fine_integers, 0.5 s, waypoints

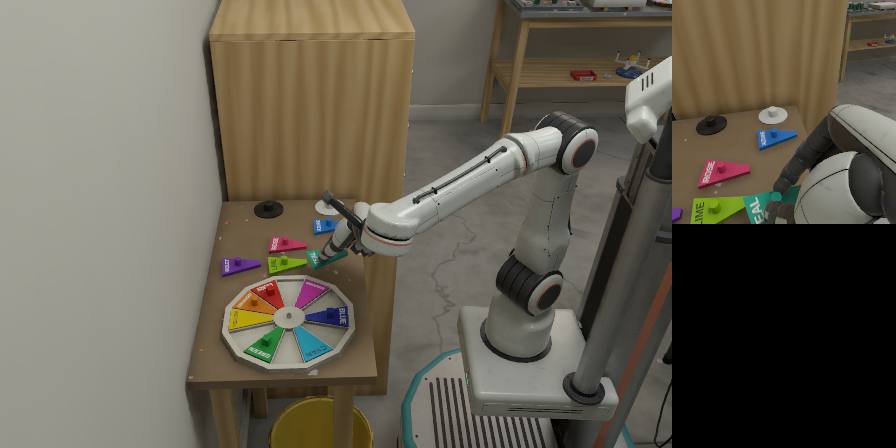R 515 43 77, 57 -21 -80, -35 -94 0, 1, tips 22 50 176, 22 82 178, 9 63 93, -15 59 83, -30 58 75. Camera 457 1069 881, 3 -81 -58, -100 -4 0
51493,4253,7650,28275,-5087,9496,62,2188,5027,17643,2249,8151,17836,940,6289,9344,-1454,5930,8254,-3033,5835,7484

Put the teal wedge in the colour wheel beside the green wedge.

53186,11332,7650,30022,495,10356,0,2290,5673,17496,2353,7489,17627,922,6233,9287,-1415,5964,8201,-2955,5829,7496
